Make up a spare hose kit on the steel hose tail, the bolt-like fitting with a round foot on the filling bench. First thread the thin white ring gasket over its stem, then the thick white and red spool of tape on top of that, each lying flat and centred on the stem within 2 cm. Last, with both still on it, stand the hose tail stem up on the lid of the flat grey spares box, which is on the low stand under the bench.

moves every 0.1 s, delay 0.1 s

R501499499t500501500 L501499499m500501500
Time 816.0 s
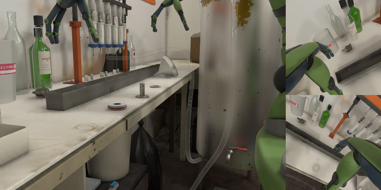C511 R531479531500600500405500532118t515472641i523610644m506610644e650433511 L452492439500600500595500468118t515527641i523390644m506390644e551440370

R499505500t500506502i500494500m500494500 L506503498t500495502i500506500m500506500
R495515501500501500500t500511502i500488500m500488500 L514509496500501500500t500489502i500512500m500512500
R489530502t500511504i500488500m500488500 L526518494500503500500t500489502i500512500m500512500
R482544502500502500500t500512501i500488500m500488500 L538526492500504500500t500492503i500512500m500512500
R477554503500502500500t500509499i500488500m500488500 L546533491500505500500t500490500i500512500m500512500
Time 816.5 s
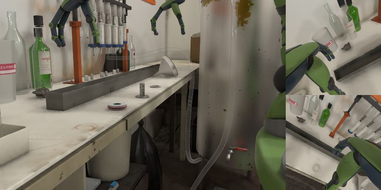C511 R529484531500600500406500533099t515483645i523598644m506598644e649433511 L456495438500600500594500467099t515516644i523402644m506402644e553439368

R474559503500503500500t500505498i500488500m500488500 L550537489500505500500t500492499i500512500m500512500
R473561504t500505500i500495500m500490500 L551539488500505500500i500505500m500505500
R474562504501503501500t500506501i500495500m500495500 L550540487500506500500t500495500i500504500m500504500
R477562502i500496500m500497500 L545542488500505500500t500492499
R481560501501502501500t500507499 L537545490500504499500t500499502i500503500
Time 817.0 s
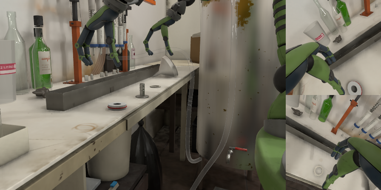C511 R519506533501600500407501536075t515493645i523584644m506583644e638433514 L474509435499600500592500460078t515508645i523415644m506415644e563434358

R487553499t500497499i500498500 L527543492t500489503i499512499m500507499
R492544499t500504501i500495499m500497499 L517538495t500501498i500501500m500501500
R497530499t500503501i500501500m500499500 L509527497t500504497i500499500m501500500
R499517499t500506502i500498500m500499500 L505516498t500491501i500505499m500503499
Rt500501500i500502501m500502501 Lt500505498i500497500m500498500
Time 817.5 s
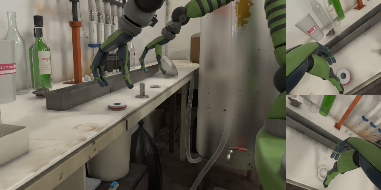C511 R515524533500600500407500537067t515499645i523580644m506581643e628435516 L483524432500600500591500458072t515505645i523420644m506418643e566434355

Ri500501500m500501500 Lt500503498
Lt500504498
Lt500496501i500501500m500501500
Lt500483504i499511499m500506499
Lt500498500i500499500m500499500
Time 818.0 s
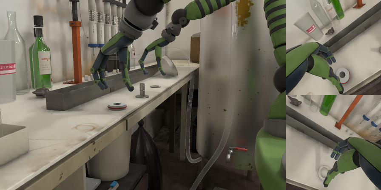C511 R515526533500600500407500537067t515499645i523581644m506582644e628435516 L483525432500600500591500458070t515503645i523419644m506418643e566434355

hold
R502498500 L501498499
Lm500499500
hold
Lt500501500
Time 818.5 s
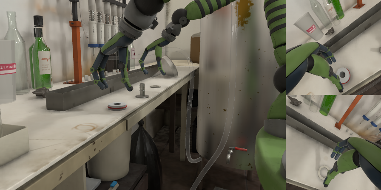C511 R515525533500600501407500537067t515499645i523582644m506582644e628435516 L483525432500600500591499458070t515501645i523417644m506416643e566434355

hold
L501499500
hold
R501501499 L501501500
R501511499 L501511500
R502522499 L501522500
R502531500 L501531500
R502533499 L502534501
R502528500 L502528501
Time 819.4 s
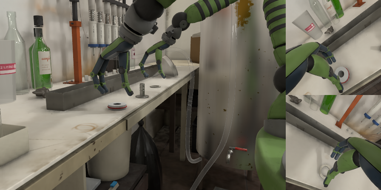C511 R515530533500600501407500537067t515499645i523582644m506582644e626435517 L483530432500600500591500458071t515502645i523417644m506416643e565434356

R501520500 L502520500
R501514500 L501513500
R500509500 L501509499
hold
hold
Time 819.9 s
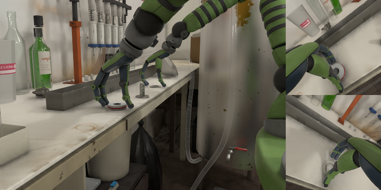C511 R515539533500600500407500537067t515499645i523582644m506582644e623436518 L483538433500600500591499458071t515502645i523417644m506416643e562435360

R501500499
hold
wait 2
Rt500506501i500494500m500494500 Lt500494501i500506500m500506500
Rt500511501i500488500m500488500 Lt500489501i500512500m500511500
Rt500512501i500488500m500488500 Lt500488501i500512500m500512500
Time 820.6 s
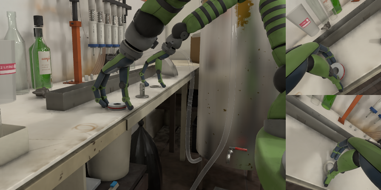C511 R515539533500600500407500537062t515502645i523578644m506578644e622436518 L483539432500600500591499458064t515499645i523420644m506420643e562435360

Rt500512501i500490500m500490500 Lt500499500i500501500m499500500
Rt500505500i500495500m500495500 Lt500497501i500502499m500498500
Rt500502500i500499499m500500499 Lm500499499
Rt500505501i499498499m500499499 Lt500494501i500505499m500503499
hold
Rt500506501i500496500m500497500 Lm500502500
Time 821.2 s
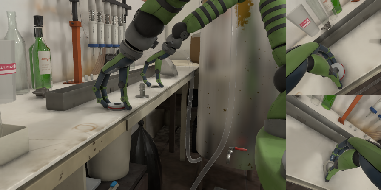C511 R515539533500600500407500537044t515510646i523569644m506569643e622436518 L483539432500600500591499458056t515495646i523424644m506424643e562435360

Li499505499
Rt500507501i500497499
Rm500498499
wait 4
R501499500 L500498499
R501498500 L501497499
R500497500 L501496499
R500495500 L501494500
R500492500 L501491500
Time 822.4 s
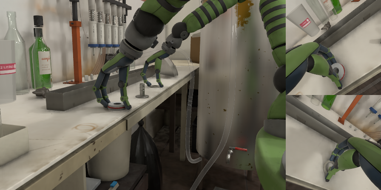C511 R515539533500600500407500537042t515512646i523567643m506569644e623436518 L483538432501600500591499458056t515495646i523424644m506424643e562435360

R501487500 L501487500
R501479500 L501480500
R501471500 L501472499
R501471500 L500472499
L501479500
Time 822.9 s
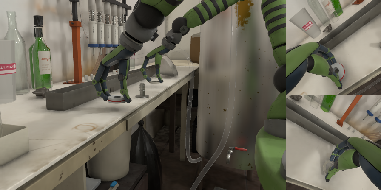C511 R515532533500600501407500537041t515512646i523567643m506570644e625436517 L483532432500600500591500458055t515495646i523424644m506424643e564434358

R501489499
L501496500
Lt502495501
hold
hold
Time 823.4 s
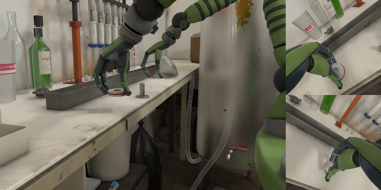C511 R515529533500600500407500537041t515512646i523567643m506570644e627435517 L483528432500600500591500458056t515495646i523424644m506425643e565434356

R500492498 L501491500
R499480496 L500479500
R496470487500499500500t501505501m500496499 L499464494501501501500
R493464473500496500500 L498452484t499495501
R489467456500494500500 L495449469501503501500
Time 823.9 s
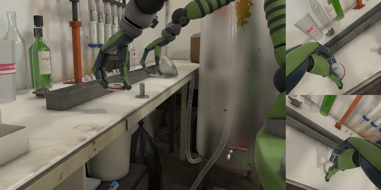C511 R514524532500600500407500537041t515512647i523567643m506570644e628435516 L483522432500600500591500458056t516495646i523424644m506425643e566434355

R487474441500492500500 L493453456501505501500
R484480433500491500500 L491463451501506502500
R483485429500490500500 L491473453501506502500
R482486428499490500500 L493483465
R482487428499490500500 L496491479
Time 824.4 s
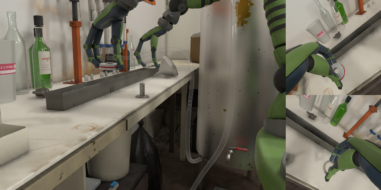C511 R509515510500600501404500527041t515512647i523567643m506569644e627434514 L480507417498600501588502452055t515495646i523424644m506425643e575433345

R482487428499491500500
R483488430500491500500
R486490436500492500500
R489492447500493500500
R493495463
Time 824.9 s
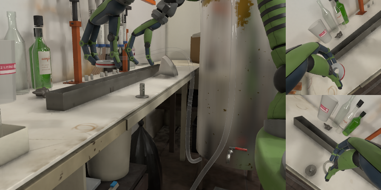C511 R502511484500600500401500515041t515512647i523567643m506569644e618434510 L479506413498600502587503451055t515495646i523424644m506425643e577433342

hold
R499498490
hold
R501499499
hold
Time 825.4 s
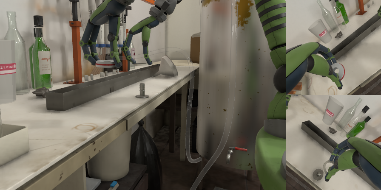C511 R501510477500600500401500513041t515512647i523567643m506569644e614434508 L479506413498600502587503451055t515495646i523424644m506425643e577433342

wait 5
R502511499
R503524497
R503539496
R503546496
R502548497
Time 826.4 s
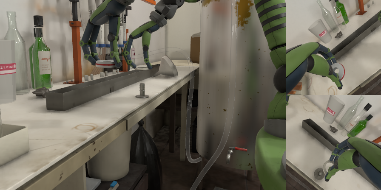C511 R501515476500600500401500512041t515512647i523567643m506569644e613434508 L479506413498600502587503451055t515495646i523424644m506425643e577433342

R502545498
R502540498
R502535499
R502528499
R501521500
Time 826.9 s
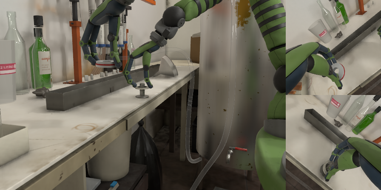C511 R501532475500600500401500512041t515512647i523567643m506569644e607436506 L479506413498600502587503451055t515495646i523424644m506425643e577433342

R501513500
hold
hold
Rt499505500i500499500
hold
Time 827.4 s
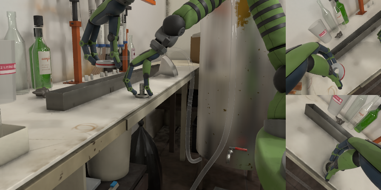C511 R501537475500600500401500513041t515512647i523567643m506569644e605436506 L479506413498600502587503451055t515495646i523424644m506425643e577433342

hold
R501500500500499500500
Rt500504501 Lt501495501i499504500
Rt500502500m500498499
R501499500500500500500t500499500i500501500m500501500
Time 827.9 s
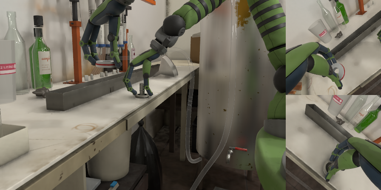C511 R501537475500600500401500512041t515512646i523567643m506569644e605436506 L479506413498600502587503451055t515494646i523424644m506425643e577433342

R501499501
R501498501t500498500i500502500m500502500 Lt500494501i500505499m500502500
R501490501t500497500i500503500m500503500 Lt500493501i500506499
R502479501t500496499i500505500m500504500
R501466501t500492499i500510501m500508500 L504499508500501500500
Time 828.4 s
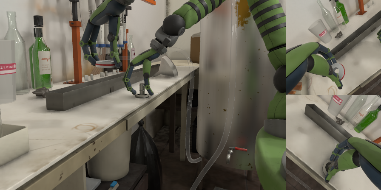C511 R501536476500600500401500512047t514509646i523570643m506572644e605436506 L479506413498600502587503451055t515494646i523424644m506425644e577433342

R501455502 L508499519
R504451512500501501500 L514498536499502500500
R509453526501502503500i500502500 L518497552499503500500
R516461543501504505500 L522496563499504500500
R521470555502505506500 L524496569500504499500
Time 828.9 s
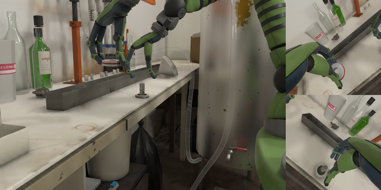C511 R502521480499600501401499513063t514502645i523579644m506579644e613434508 L482506423498600501586502449055t515494646i523424644m506425644e575433345

R524477563502506507500 L525496569500504499500t501492501i499507499m500503499
R525482566502506508500 L525496569500504499500
R526483568502507508500 L526496569500504500500
R526484568502507508500 L527496570500504500500
R526484569502507508500 L527496570500504500500
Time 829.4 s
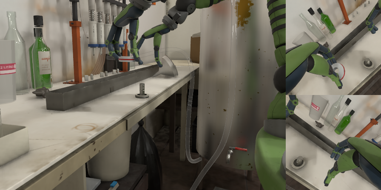C511 R510513503489599503403489520063t514502645i523579644m506579644e630433512 L491505449499600500583501445054t515494646i523424644m506425644e568433356

R526485569502506508500 L525497569
R525485568502506508500 L522497561500503499500
R525485566502506507500 L517498549
R522487558502506507500 L512498533501502500500
R518489547502505505500
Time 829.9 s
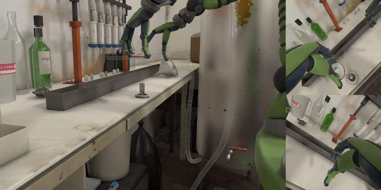C511 R518507529479598506406478528063t514502645i523579644m506579644e645433513 L499504473500600500581500442054t515494646i523424644m506425644e563434371

R513492532501503504500
hold
L501499500500500500500
hold
hold
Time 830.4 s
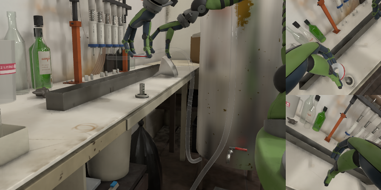C511 R522505540475597508408474531063t514502645i523579644m506579644e650434512 L500504476500600500581500441054t515494646i523424644m506425644e562434374

hold
Lt499493501
hold
hold
R500499497 L501499498
hold
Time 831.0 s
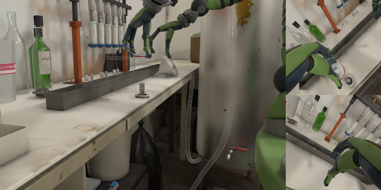C511 R522505540475597508408474531063t514502645i523579644m506579644e651434512 L500504476500600500581500441054t514494646i523424644m506425644e562434375

hold
hold
hold
L501513498
L502526498
L503541496
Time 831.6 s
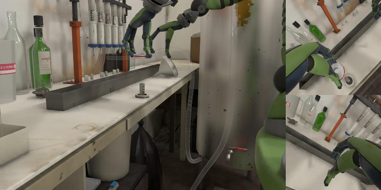C511 R522505540476597508408474531063t514502645i523579644m506579644e650434512 L500504476500600500581500441054t514494646i523424644m506425644e562434374

L504546495t501493501
L503544495
L502536496
L501527497
L501518498
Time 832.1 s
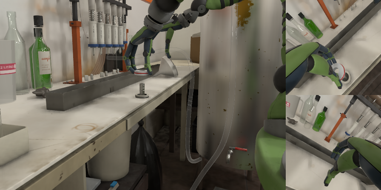C511 R522505540476597508408474531063t514502645i523579644m506579644e650434512 L501519475500600500581500441054t515494646i523424644m506425644e561435376

L501511498
hold
hold
hold
hold
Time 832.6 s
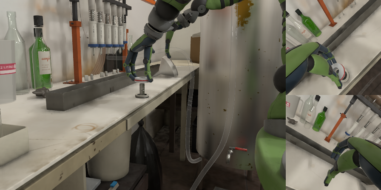C511 R522505540476597508408474531063t514502645i523579644m506579644e651434512 L501524475500600500581500441054t515494646i523424644m506425644e561435377

L500502500
L499506501
L499511501
L499515501
L500521500
L501525500
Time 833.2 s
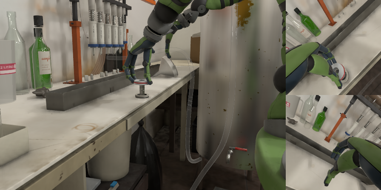C511 R522505540476597508408474531063t514502645i523579644m506579644e650434512 L501527475500600500581500441054t515494646i523424644m506425644e560436379

L501524500
L502520500
hold
L501506499
L500502499
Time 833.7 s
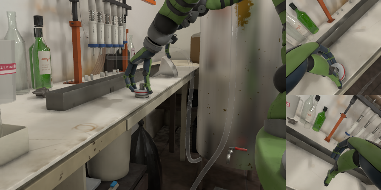C511 R522505540476597508408474531063t514502645i523579644m506579644e650434512 L501535476500600500581500441054t515494646i523424644m506425644e559437382

hold
hold
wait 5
Rt501505501i500494500m500494500 Lt501496501i500503500m500501500
Rt501511501i500489500m500489500 Lt499500500i500500501m500501500
Rt500512501i500488500m500488500 L501499500t500501500i500499500m500499500
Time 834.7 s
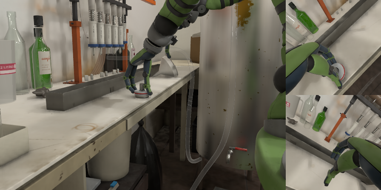C511 R522505540476597508408474531061t515503645i523578644m506578644e650434512 L501536476500600500581500441054t515494646i523424644m506425644e559437383

R500499497t500505500i500495500m500495500 L501496500t500501500i500498500m500498500
R497499488t500505500i500497500m500497500 L501486499t500502500i500498499m500497500
R493501477t500506501i499496499m500498499 L501474499t500503500i500497500m500497500
R487503461t500502500i500498500m500498500 L501459496t500505499i500495500m500495500
R482504448 L502450491i500496500
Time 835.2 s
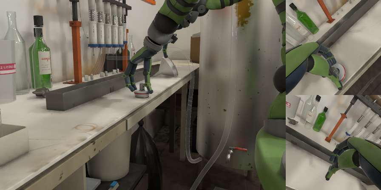C511 R521505537476597508408474531036t515516647i523566644m506567644e650434512 L501533476500600500581500441061t514497646i523421644m506422644e559436382

R480505438 L504450475
R480506433i500501500 L506455458
R480506432 L508464441
R480506432 L510469431500499500500
R480506432 L510474426
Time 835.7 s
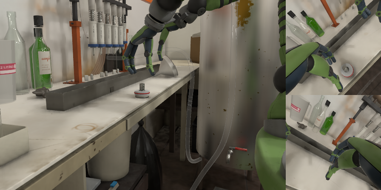C511 R514507516476597508408475531035t515516646i523566644m506566644e643433512 L502517466500600500581501441068t514500645i523417644m506418644e565433368

R480506432 L510477424
R480506432 L510479423499499499500
R480506432 L510479423499499499500
R481510435 L510479424
R482514442 L510479424
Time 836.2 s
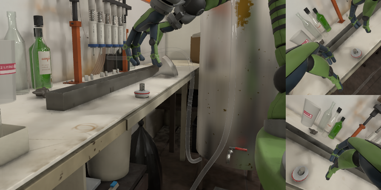C511 R506510491476597508408474531035t515516646i523566644m506566644e630433511 L505508438500600501582501442068t514500645i523417644m506418644e579432345

R487521457 L510479424500499500500
R491523472 L510480424
R496519486 L510479424
L511480425499499500500
L510479425e539521461
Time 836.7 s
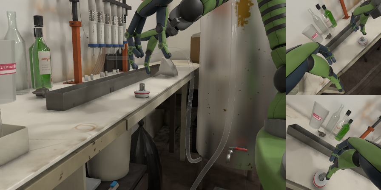C511 R501517475476597508408474531035t515516646i523566644m506566644e616434508 L509500410500600501582501443068t514500645i523417644m506418644e596436327

L510480428e535522465
L509482438499499499500e529520471
L507486451e522516479
L505490469
hold
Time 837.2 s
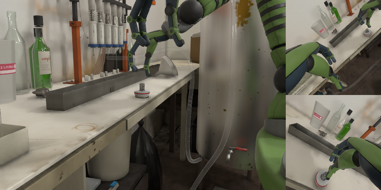C511 R501518474476597508408474531035t515516646i523566644m506566644e615434508 L512493384500600500583500444068t514500645i523417644m506418644e610444314

hold
hold
hold
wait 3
R502499502 L502499501
hold
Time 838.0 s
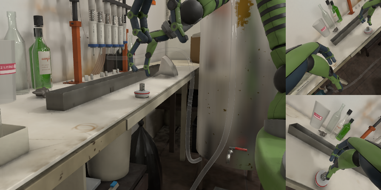C511 R501518474476597508408474531035t515516646i523566644m506566644e615434508 L513492380500600500583499444068t514500645i523417644m506418644e611445312

hold
L501499501
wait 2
R501509501
R501519501
R501528502
